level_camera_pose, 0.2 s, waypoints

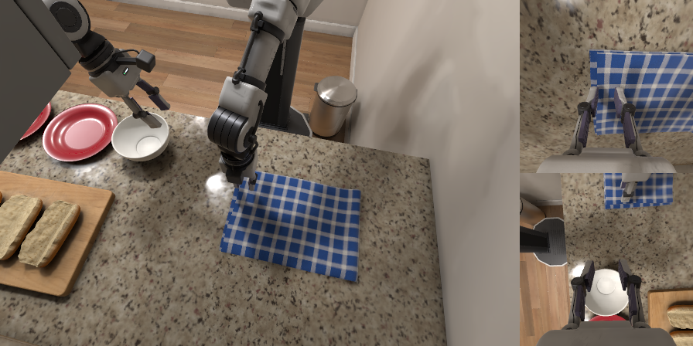R -220 445 373, 40 91 -8, -21 1 -98, 40. L -31 584 269, 6 100 -1, 98 -6 -21, 27. Camera 632, 1 89 45, 100 -1 0
R445611343540591492479501402040 L492646317506600499598494479027

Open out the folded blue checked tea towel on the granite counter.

L492647317
